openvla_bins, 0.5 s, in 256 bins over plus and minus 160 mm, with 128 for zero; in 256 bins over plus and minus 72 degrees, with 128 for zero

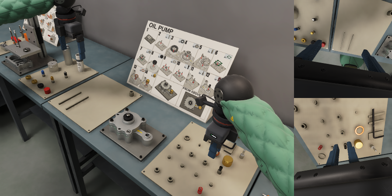R 199 153 662, -3 79 61, 64 -46 62, 22. L -293 -184 891, -3 79 61, 77 41 -49, 110. Base. Camera 1388, 3 -79 -61

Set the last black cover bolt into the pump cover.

144 158 136 128 128 128 52 128 128 128 128 128 128 255 128 128 128
